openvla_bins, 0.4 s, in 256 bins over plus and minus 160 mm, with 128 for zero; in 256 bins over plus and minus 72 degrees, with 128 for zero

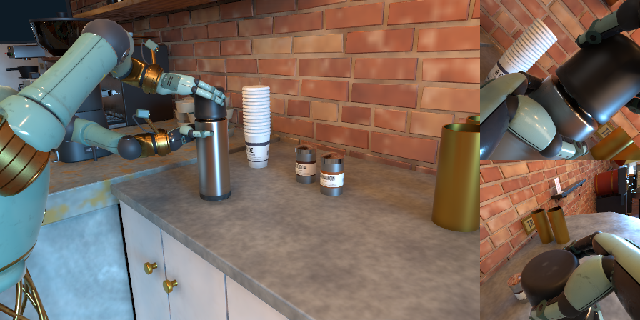R -70 -142 852, 64 28 72, 70 18 -69, 67, tips 12 0 104, 18 79 106, 3 79 106. L -55 -69 869, 92 -1 -40, -38 28 -88, 61, tips 13 -5 104, 18 -81 105, 4 -75 106. Camera 1333, -4 -96 -29

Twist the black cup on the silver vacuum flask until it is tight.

128 128 127 127 104 121 164 128 128 128 128 128 128 128 128 128 127 128 128 128 128 128 212 127 153 130 129 113 126 128 119 129
